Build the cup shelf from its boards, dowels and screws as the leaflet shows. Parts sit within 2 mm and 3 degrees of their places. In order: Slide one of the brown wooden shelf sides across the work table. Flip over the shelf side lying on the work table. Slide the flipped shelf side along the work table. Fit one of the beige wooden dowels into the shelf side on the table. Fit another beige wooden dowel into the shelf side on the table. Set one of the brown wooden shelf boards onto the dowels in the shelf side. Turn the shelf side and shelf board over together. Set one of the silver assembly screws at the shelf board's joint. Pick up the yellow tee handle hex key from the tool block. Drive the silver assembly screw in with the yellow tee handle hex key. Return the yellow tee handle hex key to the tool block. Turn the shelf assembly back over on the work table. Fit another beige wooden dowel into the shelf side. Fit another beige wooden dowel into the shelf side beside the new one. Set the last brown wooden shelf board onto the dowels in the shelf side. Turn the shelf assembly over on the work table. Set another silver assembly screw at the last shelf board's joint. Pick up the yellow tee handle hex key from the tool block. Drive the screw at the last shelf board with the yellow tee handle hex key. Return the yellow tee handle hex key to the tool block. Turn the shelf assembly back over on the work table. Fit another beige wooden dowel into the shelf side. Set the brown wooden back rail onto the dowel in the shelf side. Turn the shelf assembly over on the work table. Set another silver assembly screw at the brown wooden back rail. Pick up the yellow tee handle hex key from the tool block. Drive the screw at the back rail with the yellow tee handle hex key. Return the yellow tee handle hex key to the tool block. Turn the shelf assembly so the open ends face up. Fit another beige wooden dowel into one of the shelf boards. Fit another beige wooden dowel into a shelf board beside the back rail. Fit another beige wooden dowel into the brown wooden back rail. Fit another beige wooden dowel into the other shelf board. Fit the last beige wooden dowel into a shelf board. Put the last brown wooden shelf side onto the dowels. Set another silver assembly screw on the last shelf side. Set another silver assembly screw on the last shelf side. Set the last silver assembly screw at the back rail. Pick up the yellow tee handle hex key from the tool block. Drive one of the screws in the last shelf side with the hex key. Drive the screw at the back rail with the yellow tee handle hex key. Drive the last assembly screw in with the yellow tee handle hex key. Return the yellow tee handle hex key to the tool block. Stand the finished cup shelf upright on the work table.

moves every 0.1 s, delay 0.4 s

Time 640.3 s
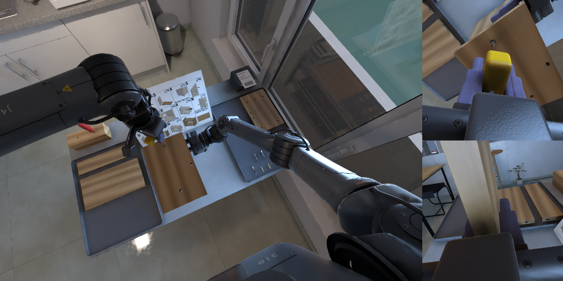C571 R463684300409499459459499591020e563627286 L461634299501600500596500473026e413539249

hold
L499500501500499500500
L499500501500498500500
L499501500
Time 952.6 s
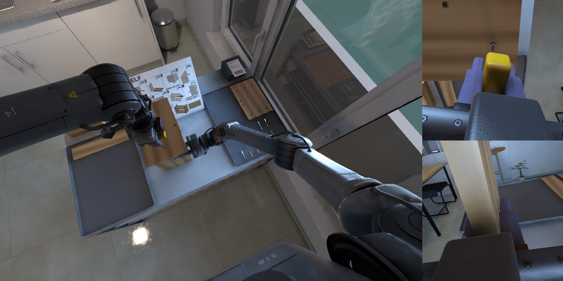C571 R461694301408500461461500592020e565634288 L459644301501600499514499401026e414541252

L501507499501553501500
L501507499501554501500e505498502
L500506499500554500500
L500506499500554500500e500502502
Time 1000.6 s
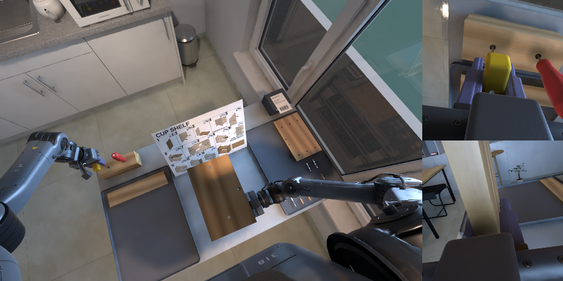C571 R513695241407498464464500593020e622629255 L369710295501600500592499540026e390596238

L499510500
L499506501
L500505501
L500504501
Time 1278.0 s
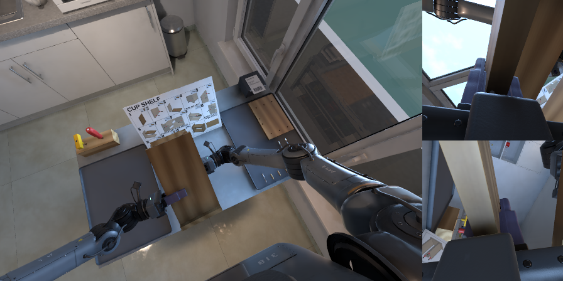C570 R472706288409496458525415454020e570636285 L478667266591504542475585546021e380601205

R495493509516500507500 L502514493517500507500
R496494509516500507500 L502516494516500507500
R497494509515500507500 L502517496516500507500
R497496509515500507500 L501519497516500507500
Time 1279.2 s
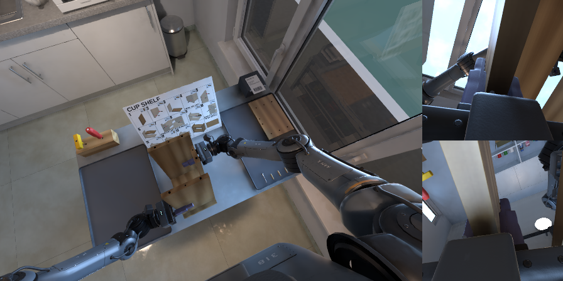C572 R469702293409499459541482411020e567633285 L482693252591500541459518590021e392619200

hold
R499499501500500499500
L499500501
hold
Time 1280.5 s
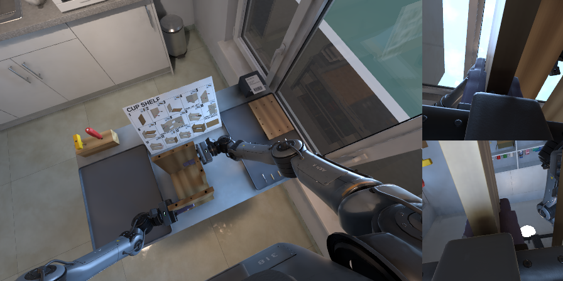C572 R469704295408499460540499408020e563635283 L482703252592499540460501592021e401628202

hold
hold
hold
hold
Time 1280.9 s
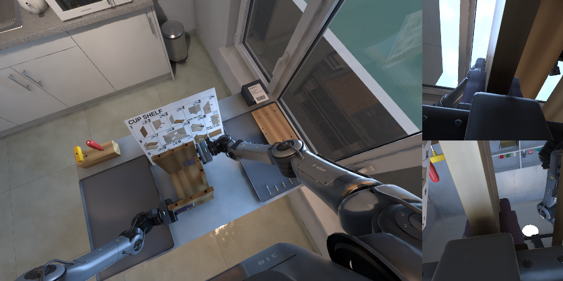C570 R466703297408499460540500408020e560634284 L479702255592499540460500592021e399627202

hold
R500498500 L500499500500500500500
R499498502 L499498502
hold
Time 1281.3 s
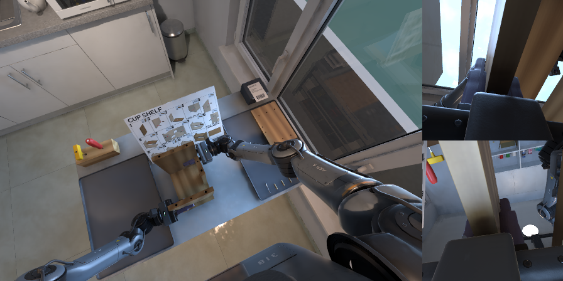C571 R466703297408499460540500408020e560634284 L479702254592499540460500592021e399627202

hold
hold
hold
L500499501
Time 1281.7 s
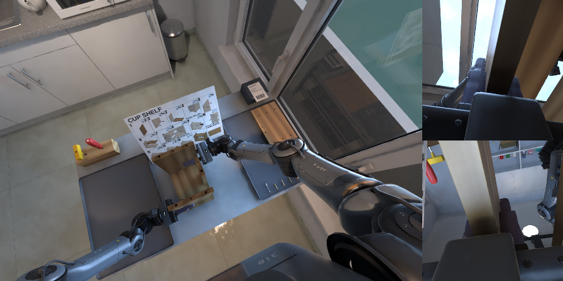C571 R466703296408500460540500408020e561634284 L479702254592499540460500592021e399627202

R499500500 L500501501
R499502500 L500503500
R499504500 L500505500
R498506501 L499506501500500500500
R498506501 L500507501
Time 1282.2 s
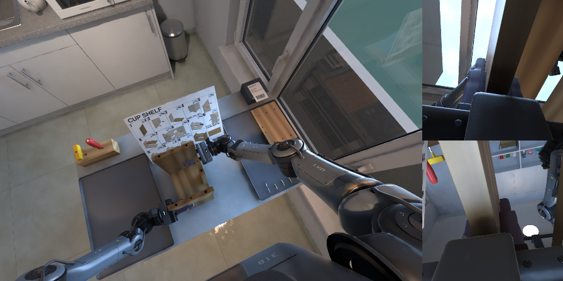C571 R466703296408500460540500408020e561634284 L479702254592499540460500592021e399627202

R499505501 L500506501
R499503501500500499500 L501504501500500500500
R499501501 L500502501
R498501501 L500501501
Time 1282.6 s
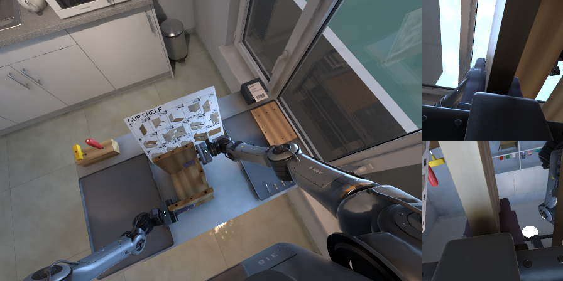C571 R466706296408500460540500408020e557635282 L479705253592499540460500592021e401629201

R498501501499500500500 L499501501
R499501501 L500501500
L500501501
R500500501
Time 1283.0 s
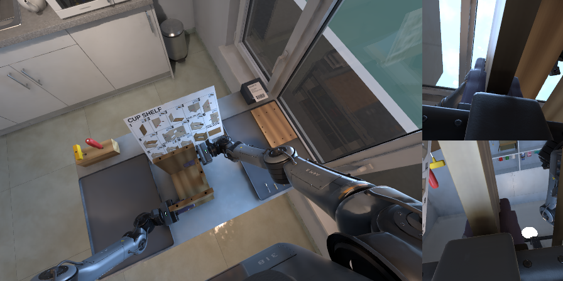C571 R466707296408500460540500408020e554636280 L479707253591498540460500591021e404631201

hold
hold
hold
R500500500
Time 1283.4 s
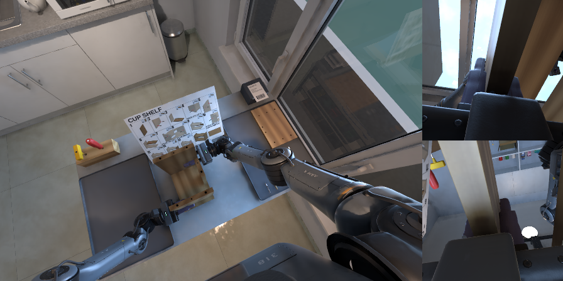C571 R466708296409500460540500409020e552637278 L479707254591498541459500591021e404632200

hold
R500499500
hold
hold
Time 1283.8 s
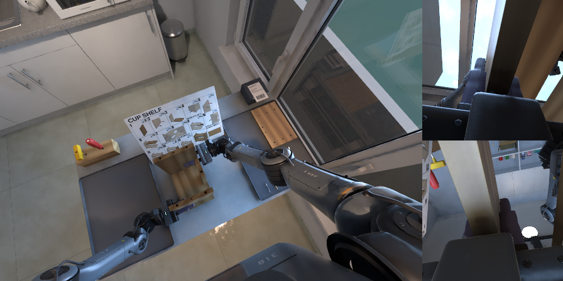C571 R465708296409500460540500409020e552637278 L479707254591498541459500591021e404632200

hold
hold
hold
hold
hold
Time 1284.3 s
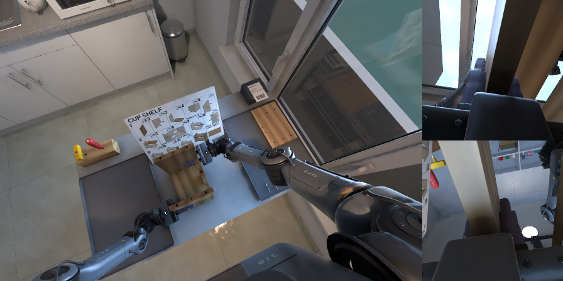C571 R466708296408500460540500408020e552637278 L479707254591498540460500591021e404632200

R500500500500500500522
hold
hold
hold
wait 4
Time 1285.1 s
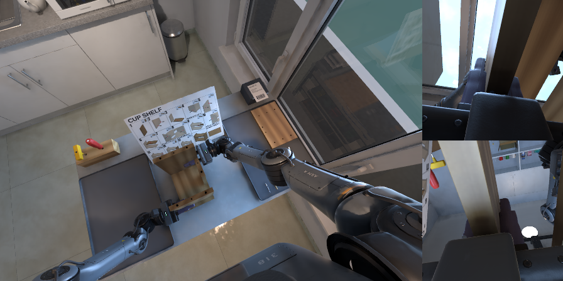C570 R466708296409500460540500408021e552637278 L479707254591498540460500591021e404632200

R501500501
R505500503
R510500505
R519499508
R526497510
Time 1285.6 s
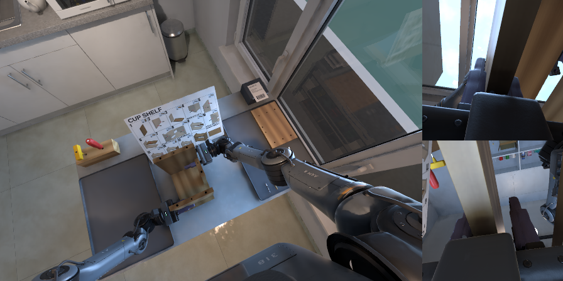C571 R466708296408500460540500408042e552637278 L479707254591498540460500591021e404632200

R530495513
R530495513500500500484
R532497510500503499500
R534498505499506497500
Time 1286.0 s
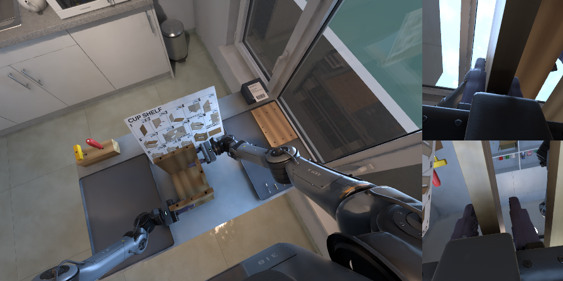C571 R472708299408500460540500408042e556636280 L479707254592498540460500592021e404632201

R539497499498510495500
R541496495497513494500
R543497493497515494500
R542496492497515493500
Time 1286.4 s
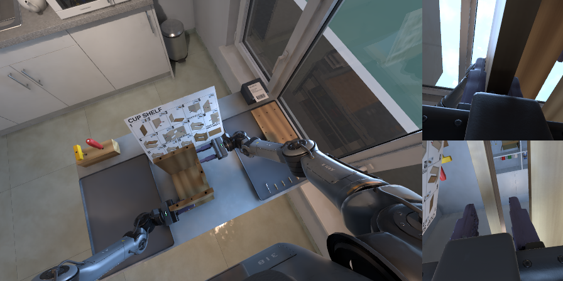C570 R486706303407501463537499407042e569634284 L479707253592498540460500592021e404632200

R543496491497515493500
R542498492497515493500
R540501489497515493500
R538502487497515493500
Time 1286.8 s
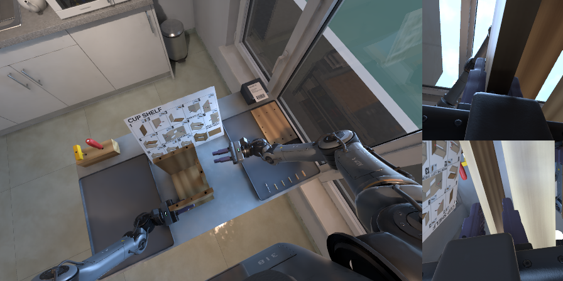C570 R504705301402510482517493402026e594626288 L479707253591498540460500592021e404632200

R535504485497515494500
R532506485497514494500
R533507485497514493500
R536508485498515493500
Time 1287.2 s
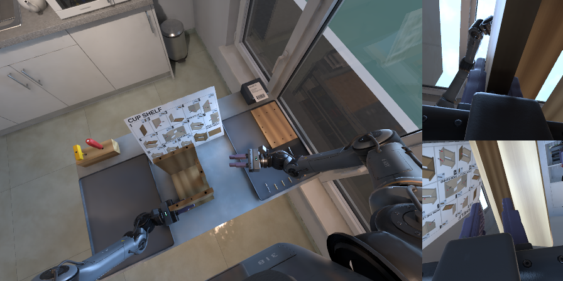C570 R522704297402521505492488401026e613617285 L479707253591498540460500591021e404632200

R535509484498515493500
R534509484497515493500
R535508484497516493500
R536508483497516493500
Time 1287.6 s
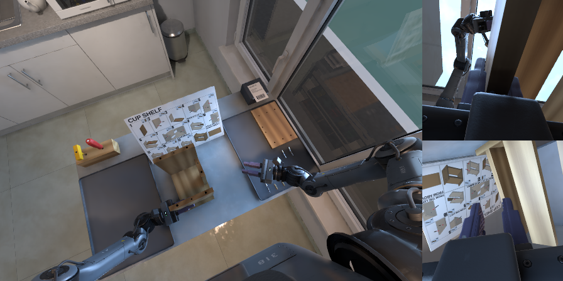C571 R538707290409532525469485406026e623613278 L479707253591498540460500591021e404632200

R534509483497515493500
R533510485497515493500
R530513486497516493500
R528516487497516493500
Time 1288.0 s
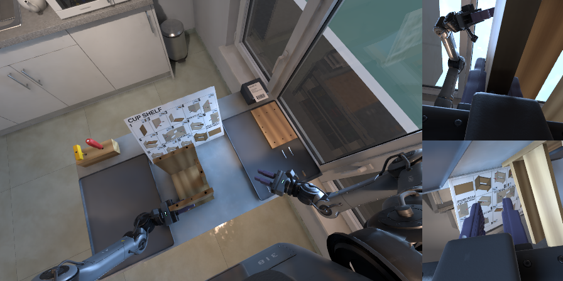C570 R554711282421543544446486417026e629612270 L479707253591498540460500592021e404632200

R526516487498515493500
R526515487498515492500
R525516488497515492500
R521518491497513494500
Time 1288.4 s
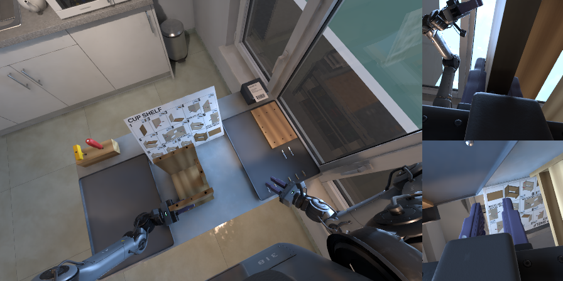C571 R568716275439553558427489433026e632613262 L479707253591498540460500592021e404632200

R513521496498510495500e494512483
R506522501499508496500
R502519502499505498500
R500515501
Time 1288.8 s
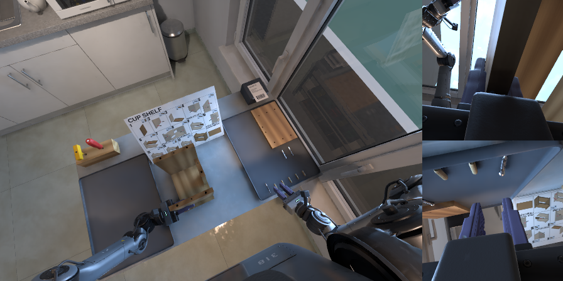C571 R579723270459561568413496451026e631618254 L479707253591498540460500592021e404632201

R500510500
R500505500
hold
hold
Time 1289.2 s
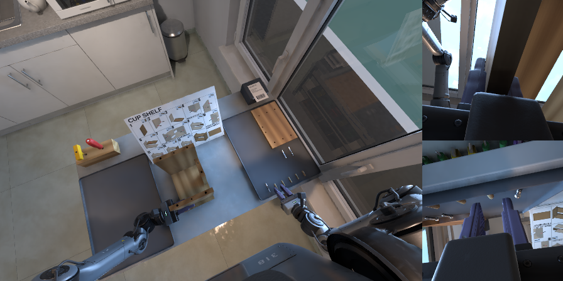C571 R582732270469564570408499460026e627623248 L479707253592498540460500592021e404632201

hold
R499501502500500499500
R499501503
R498500503500499500500
R499500503
R499501503
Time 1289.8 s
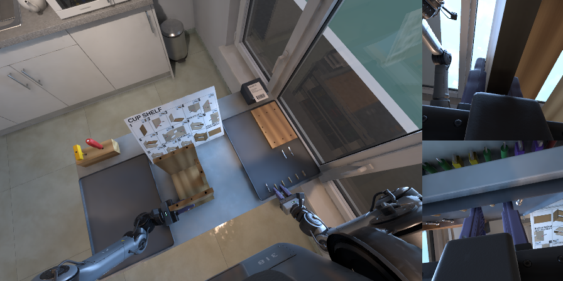C571 R582734270469564570408499460026e626625247 L479707253592498540460500592021e404632201

hold
R500501501
R500501501
R500501501
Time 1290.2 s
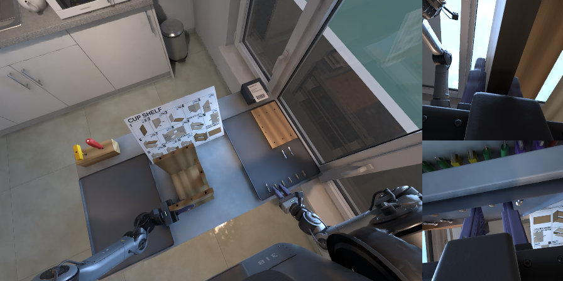C571 R581734271469564570409500459026e626625248 L479707253592498540460500592021e404632201

R500502501
R500500500 L500499500500500500500
hold
R500500500
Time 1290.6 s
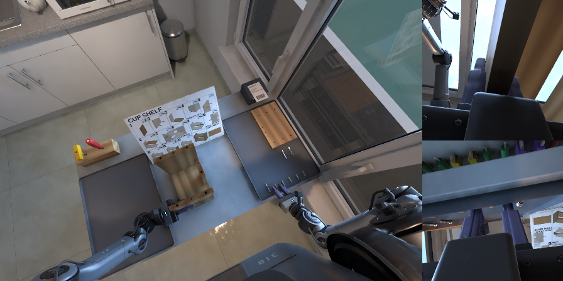C571 R581735271469564570409500459026e625625248 L479707253592498540460500592021e404632201

hold
hold
hold
hold
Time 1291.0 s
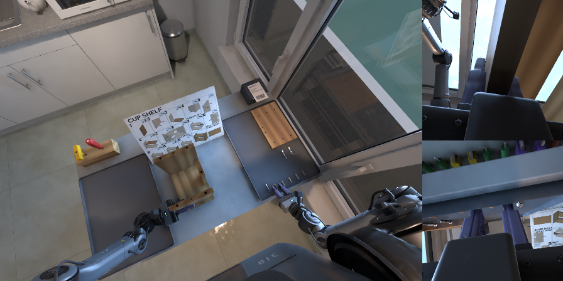C570 R581735271469564570409500459026e625626248 L479707253592498540460500592021e404632200

hold
R500500499
hold
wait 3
R500500500500499500494
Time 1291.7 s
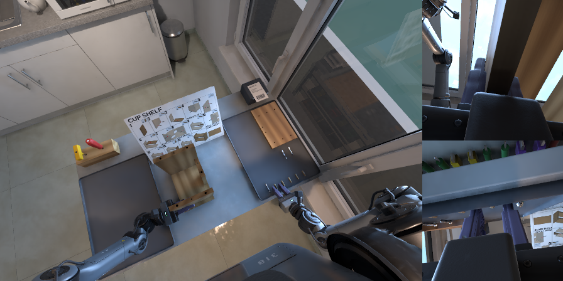C570 R581735271469564570409500459026e625625248 L479707253592498540460500592021e404632200

hold
hold
R500501500
R500501500500500500494
R500500500
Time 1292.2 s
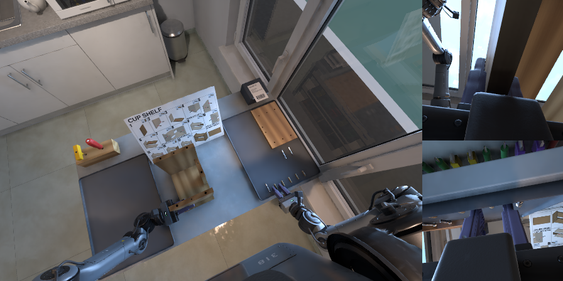C571 R581735271468564570409500459026e625625248 L479707253592498540460500592021e404632200

R500500500500500500494
hold
R500500500500500500497
hold
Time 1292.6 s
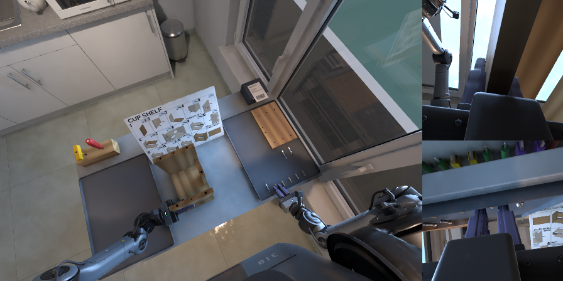C570 R581735271468564570409500459016e625625248 L479707253592498540460500592021e404632200

R500500500500500500497
hold
hold
hold
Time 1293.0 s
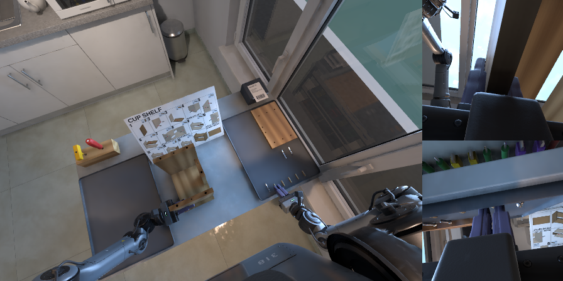C571 R581735271468564570409500459007e625625248 L479707253592498540460500592021e404632200

R499495501
R498490502
R497483504500501500500
R493478508500501502500
R484479517499502505500
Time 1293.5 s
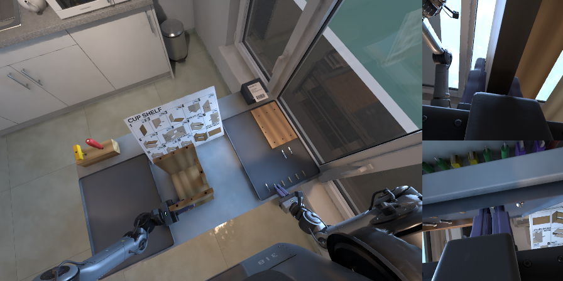C571 R581735271468564570409500459006e625625248 L479707253592498540460500592021e404632200

R477484527498503508500
R471488532497503509500 L500499501
R468489533497503510500
R466488533497504511500
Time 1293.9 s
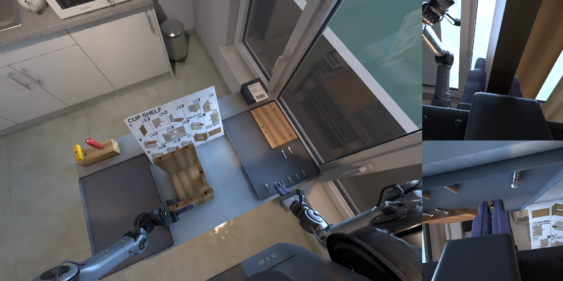C571 R579727274468564570408498460006e629621251 L479707253592498540460500592021e404632200

R466487533496504511500
R466484532496503510500e496495519
R465481530496502510500
R465480527496502511500
